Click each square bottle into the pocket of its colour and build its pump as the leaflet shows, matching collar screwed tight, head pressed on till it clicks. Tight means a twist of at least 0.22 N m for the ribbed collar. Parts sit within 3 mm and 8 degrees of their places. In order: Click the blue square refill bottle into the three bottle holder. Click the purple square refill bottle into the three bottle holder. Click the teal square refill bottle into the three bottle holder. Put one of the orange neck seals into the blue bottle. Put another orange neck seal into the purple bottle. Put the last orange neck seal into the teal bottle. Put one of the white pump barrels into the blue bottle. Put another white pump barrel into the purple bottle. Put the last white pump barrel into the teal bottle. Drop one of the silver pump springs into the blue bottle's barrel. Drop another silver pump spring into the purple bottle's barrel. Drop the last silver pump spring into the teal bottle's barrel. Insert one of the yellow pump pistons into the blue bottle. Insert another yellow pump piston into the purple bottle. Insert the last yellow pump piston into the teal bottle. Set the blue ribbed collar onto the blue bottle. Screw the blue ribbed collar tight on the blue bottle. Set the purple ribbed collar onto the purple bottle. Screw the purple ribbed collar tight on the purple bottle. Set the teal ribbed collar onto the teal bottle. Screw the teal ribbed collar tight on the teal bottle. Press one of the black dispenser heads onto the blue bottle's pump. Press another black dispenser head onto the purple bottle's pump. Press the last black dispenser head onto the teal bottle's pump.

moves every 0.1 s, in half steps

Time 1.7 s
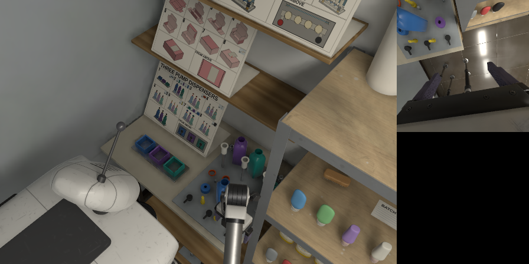C551 R524797384500600500575500433110e506777305

hold
B500502500
B500509500
B501518500
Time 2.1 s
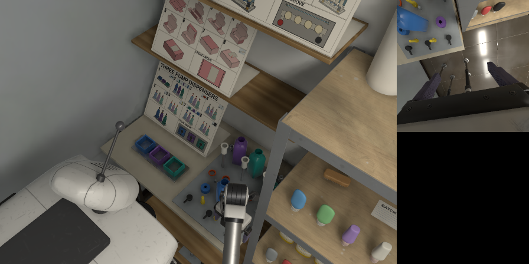C551 R522797386499600500575500433110e505777306

B501526500
B501532500
B501536500
B501538500
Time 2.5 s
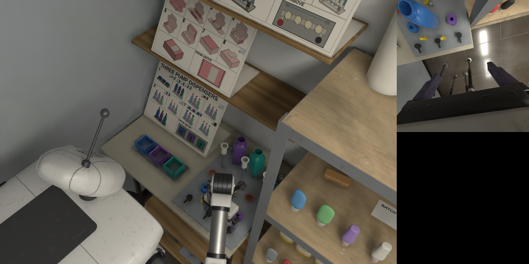C551 R512797395500600500575500433110e496777314

B501537500
B501534499
B501529499
B501522500
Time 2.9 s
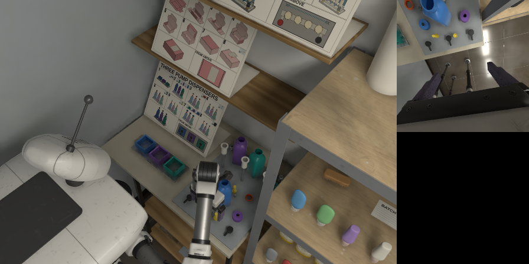C551 R502797405500600500575500433110e486777324

B500514500
hold
hold
hold
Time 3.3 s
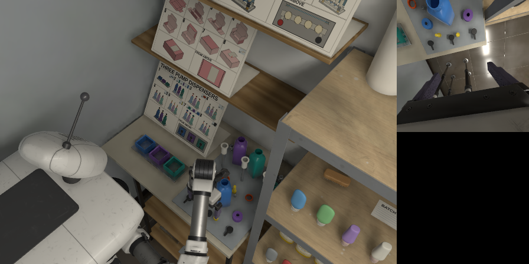C551 R501797406500600500575500433110e483777327

hold
hold
hold
R501500502500502500500
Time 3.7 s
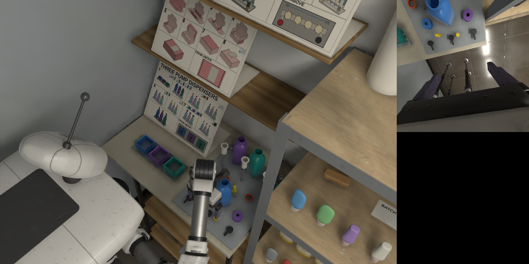C551 R501797406500600500574500433110e483777327

R506502513504510498500e491476496
R513504527506522495466e486454494
R523504546509538491500e494440505
R535506565510550488500e514444524
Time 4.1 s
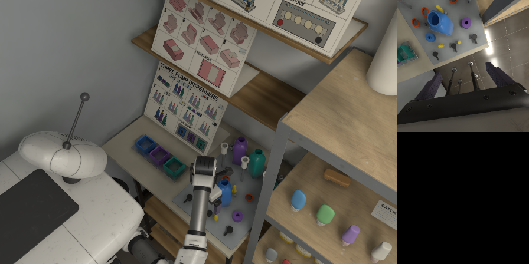C551 R504797413505600504559500419096e482769327

R545508580507554492500e539452547
R551510588504552496500e555454569
R554514589501544502500e562460583
R553518588497536508500
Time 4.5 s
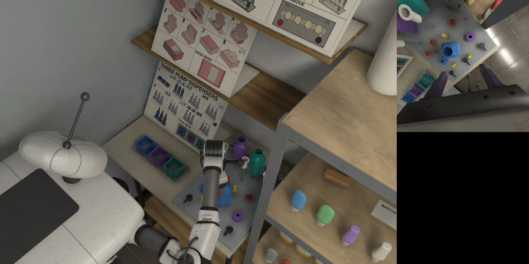C551 R515800431507600503528501404076e492759340

R546532578496528511500
R537546564496522511500
R524546539499514507500
R511538517
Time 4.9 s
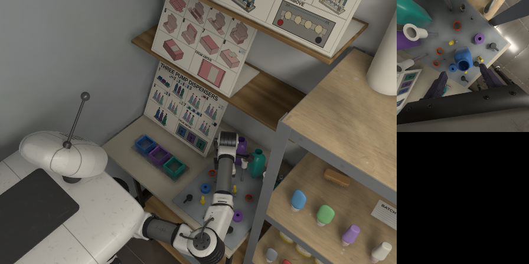C551 R522809443500600500514500401076e502759355

R502522504
hold
hold
hold
R501518497498500501500
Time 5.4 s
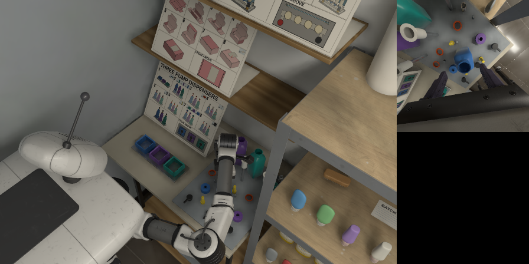C551 R521811443500600500514500401076e502760355

R501540497
R501566497498502501500
R501580497
R499578498
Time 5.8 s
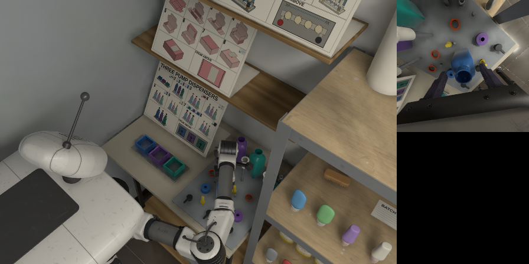C551 R522823442500600499513499401076e503766354

R500562500
R500542500
R500526500
R500512500
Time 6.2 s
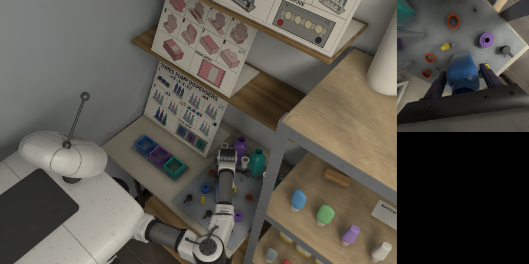C551 R522832442500600499513499401076e504771354

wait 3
R500498500500500500460
R500500500500500500460
R500500500500500500460
hold
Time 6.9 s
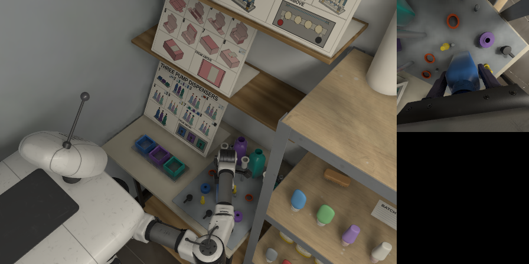C551 R521833442500600499513499401062e504771354

R500500500500500500460
R500500500500500500460
R500500500500500500490
R500500500500500500490
R500500500500500500490
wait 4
R498478501
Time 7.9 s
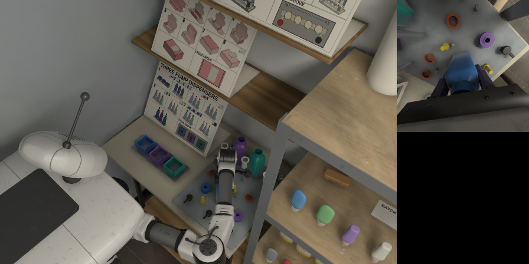C551 R521833442500600499513499401055e504771354

R492456506500498500500
R471440523500494500500
R448436544500488500500
R431446559499484498500
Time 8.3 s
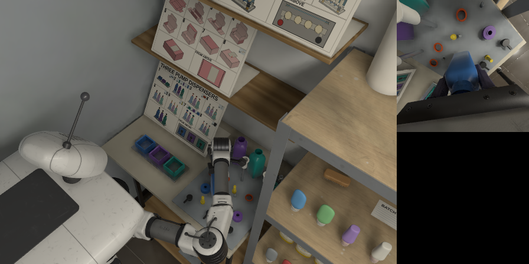C551 R514821448500600499519499402055e505765358

R421460569500482500500
R415472572500480500500
R413480573501480502500
R413482573501480502500
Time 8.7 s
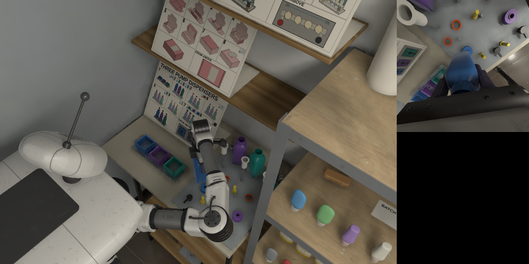C551 R496815464501600499533499406055e509760372

R413484573501480502500
R413488573500480500500
R413488573500480500500
R414490574500480500500
